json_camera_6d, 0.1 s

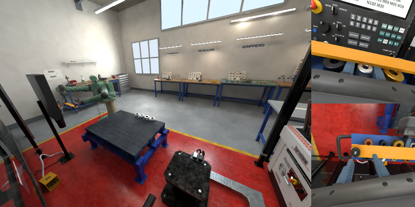R -1558 -74 1786, 2 95 31, 96 7 -26, 46. L -1422 39 1716, -53 27 -80, -85 -16 51, 31. Base. Camera 1537, -5 -92 -39
{"right": {"position": [-1.558, -0.074, 1.786], "rotation": [0.265, -0.305, 0.915, 0.964, 0.065, -0.258], "gripper": 0.046}, "left": {"position": [-1.422, 0.039, 1.716], "rotation": [-0.008, -0.951, -0.309, -0.847, -0.158, 0.507], "gripper": 0.031}, "base": [0.000, 0.000, 0.000]}

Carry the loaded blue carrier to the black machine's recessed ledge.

{"right": {"position": [-1.513, -0.069, 1.757], "rotation": [0.106, -0.311, 0.945, 0.994, 0.013, -0.107], "gripper": 0.046}, "left": {"position": [-1.422, 0.033, 1.713], "rotation": [-0.002, -0.952, -0.305, -0.847, -0.161, 0.506], "gripper": 0.031}, "base": [0.000, 0.000, 0.000]}
